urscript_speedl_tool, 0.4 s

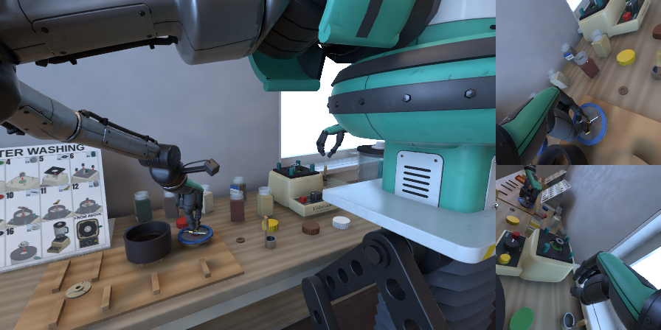R 305 193 942, -26 96 2, -96 -26 6, 10, tips 15 35 124, 21 59 125, 4 60 125, -12 60 122, -27 62 109. L -147 287 572, -1 100 0, -17 -1 -98, 4, tips 16 -32 124, 17 -57 126, 7 -45 63, -11 -42 56, -22 -42 51. Base. Camera 343, -1 24 97, 100 3 0

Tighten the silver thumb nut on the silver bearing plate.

speedl(in_tool([0.000, 0.000, 0.000, 0.00, 0.00, 0.00]), a=5) # right
rq_move(229) # right
set_thumb([0.000, 0.000, 0.000]) # right
set_index([0.000, 0.000, 0.000]) # right
set_middle([0.000, 0.000, 0.000]) # right
set_ring([0.000, 0.000, 0.000]) # right
set_little([0.000, 0.000, 0.000]) # right
speedl(in_tool([-0.002, 0.000, 0.000, 0.01, 0.00, 0.80]), a=5) # left
rq_move(255) # left
set_thumb([0.000, 0.000, 0.000]) # left
set_index([0.000, 0.000, 0.000]) # left
set_middle([0.000, 0.000, 0.000]) # left
set_ring([0.000, 0.000, 0.000]) # left
set_little([0.000, 0.000, 0.000]) # left
set_base([0.000, 0.000, 0.000])
